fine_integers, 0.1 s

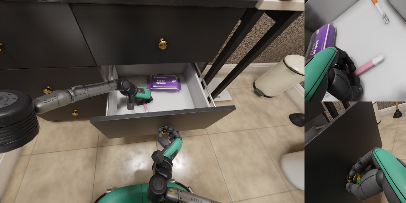R 436 -120 482, 85 14 -51, 16 -99 0, 18, tips 16 24 124, 21 51 124, 3 62 125, -12 54 121, -28 57 109. L 627 -46 380, 0 0 -100, -21 98 0, 4, tips 17 -32 107, 18 -59 108, 6 -44 74, -10 -40 66, -21 -39 59. Base. Head -8 30. Camera 299 -12 974, 49 -12 -86, -12 -99 7
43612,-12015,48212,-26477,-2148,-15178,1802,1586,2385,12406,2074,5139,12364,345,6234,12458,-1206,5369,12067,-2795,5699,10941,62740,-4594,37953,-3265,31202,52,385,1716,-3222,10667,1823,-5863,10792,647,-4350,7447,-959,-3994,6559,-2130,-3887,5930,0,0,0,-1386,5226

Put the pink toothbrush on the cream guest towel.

43486,-12246,48170,-26546,-2135,-15108,299,1393,5584,11206,2080,4948,12343,385,5112,11849,-1120,5044,11923,-2787,5694,10942,62721,-4549,37820,-3254,31203,85,192,1716,-3222,10567,1823,-5763,10692,643,-4352,7459,-961,-3994,6566,-2108,-3889,5940,-4,2,0,-1384,5226
